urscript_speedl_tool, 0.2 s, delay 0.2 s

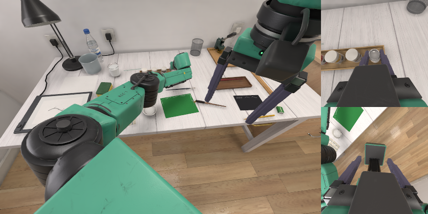R 146 216 162, 0 100 0, 78 0 -63, 80. L 86 513 688, -7 71 70, 99 0 10, 31. Camera 554, 0 80 60, 100 0 0

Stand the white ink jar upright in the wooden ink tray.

speedl(in_tool([0.000, 0.000, 0.000, 0.00, 0.00, 0.00]), a=5) # right
rq_move(0) # right
speedl(in_tool([-0.004, -0.003, 0.005, 0.00, 0.00, 0.00]), a=5) # left
rq_move(187) # left
